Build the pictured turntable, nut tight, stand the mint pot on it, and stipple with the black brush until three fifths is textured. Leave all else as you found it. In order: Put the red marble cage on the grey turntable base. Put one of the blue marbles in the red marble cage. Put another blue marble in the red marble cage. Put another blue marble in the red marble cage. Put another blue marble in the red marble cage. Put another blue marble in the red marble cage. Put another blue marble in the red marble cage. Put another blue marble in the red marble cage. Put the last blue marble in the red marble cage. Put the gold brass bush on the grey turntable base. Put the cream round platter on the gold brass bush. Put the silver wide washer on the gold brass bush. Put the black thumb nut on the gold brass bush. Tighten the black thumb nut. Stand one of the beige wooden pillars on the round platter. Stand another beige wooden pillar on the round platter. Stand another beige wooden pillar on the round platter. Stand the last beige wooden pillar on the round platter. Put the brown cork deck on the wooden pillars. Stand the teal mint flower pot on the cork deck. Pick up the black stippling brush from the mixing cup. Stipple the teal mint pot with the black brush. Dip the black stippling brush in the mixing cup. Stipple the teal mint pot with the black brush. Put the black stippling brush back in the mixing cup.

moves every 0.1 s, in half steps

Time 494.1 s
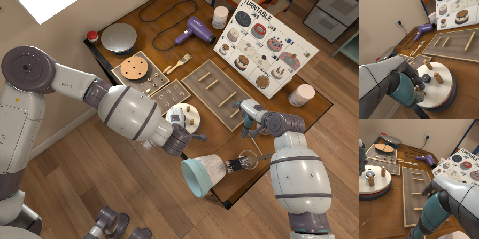C570 R559704328483599496479500598085t521486652i521630653m509554593e571643193 L492711323499600502515502401005t522456653i534431654m508428654e397613331

hold
hold
hold
hold
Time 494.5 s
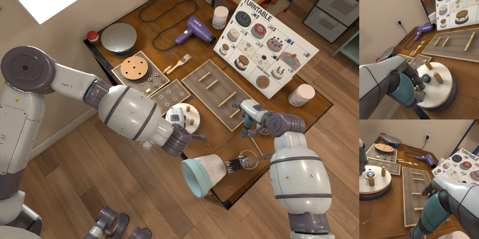C570 R559704328483599496479500598085t521486652i521630653m509554593e571643193 L492711324499600502515502401005t522456653i534432654m508428654e397613331

hold
Lt501492498m500505498
Lt500497499i499502499m500502499
Lt500501500i500499500m500499500
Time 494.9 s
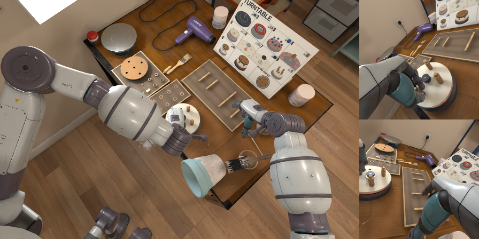C570 R559704328483599496479500598085t521486652i521630653m509554593e571643193 L492711324499600502515502401006t522457653i533432654m508428654e397613331

hold
Li500498500m500499500
Lt500500499m500499500
Lt500502500i500497500m500497500
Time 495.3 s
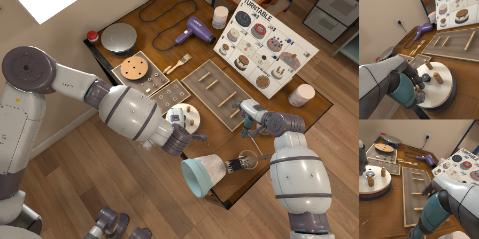C570 R559704328483598496479500598085t521486652i521630653m509554593e571643193 L492712324499600502515502401010t522458653i534430654m508425654e397613331

Lt500507500i500490500m500493500
Lt500512500i500485500m500489500
Lt500508500i500489500m501493500
hold
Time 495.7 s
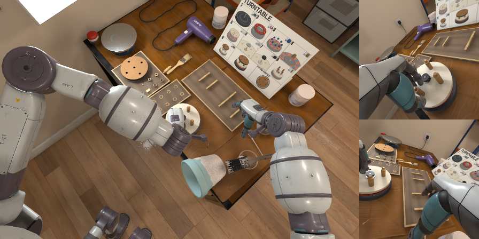C570 R559704328483598496479500598085t521486652i521630653m509554593e571643193 L492712324499600502515502401031t522468653i534416654m509416654e397613331

hold
L500498500
L500488500
L500476500
L500460500
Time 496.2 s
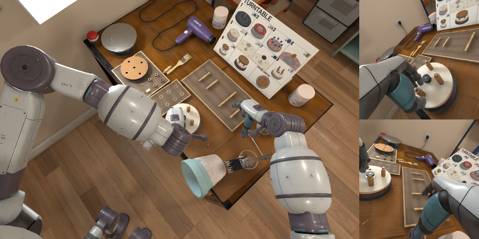C570 R560704328483598496479500598085t521486652i521630653m509554593e571643193 L492710324499600502515502401031t522468653i534416654m509416654e396612331

L498448500e488470492
L498434506500504500500
L494430514500512500500t500502500i500498500m500498500
L491448528502524500500e450470501
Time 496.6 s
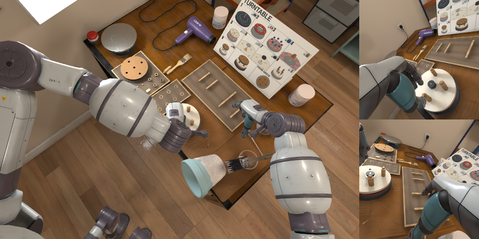C570 R560704328483598496479500598085t521486652i521630653m509554593e571643193 L491697325499600502512502401032t522468653i534416654m509416654e391606330

L487476538504532500500t500503500i500497500m500497500
L485496544504536500500
L487502548504538500500t500503500i500498500m500498500
L487502548504540500500m500498500
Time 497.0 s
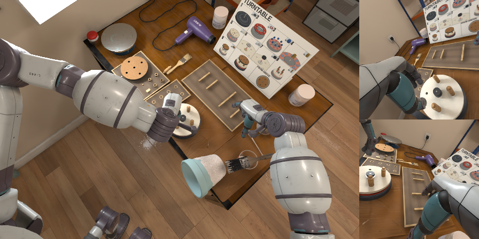C570 R559704328483598496479500598085t521486652i521630653m509554593e571643193 L489694333499600505488505401038t522471653i534413654m509413654e380605332

L487502546504538498500t500503500i500498500m500498500e432508512
L485500546504538498500i500498500m500498500
L485498546504538498500t500502500i500497500m500498500
L485502548504538498500t500502500m500497500
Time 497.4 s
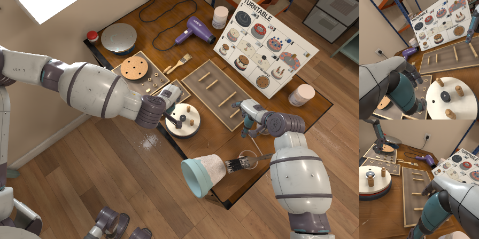C570 R559704328483599496479500598085t521486652i521630653m509554593e571643193 L486694343501600508462508408043t521474653i534410654m509410654e366607334

L485502548504538498500t500502501i500498501e432518506
L485502548504538498500t500503501i500498501m500497500
L487502548504538498500i500498500
L489502548504540498500t500503500i500497500m500498500e444518501
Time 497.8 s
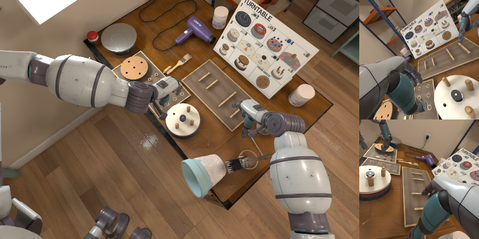C570 R559704328483598496479500598085t521486652i521630653m509554593e571643193 L484694351503599510442510419048t521476654i534408655m509407654e354611335

L489504548504540498500t500501500i500499500m499500500
L489504550504538498500t500503500i500497500m500497500
L489506548506538498500t500501500i500499500m500499500
L489508548506538498500t500504500i500496500m500496500e462530503
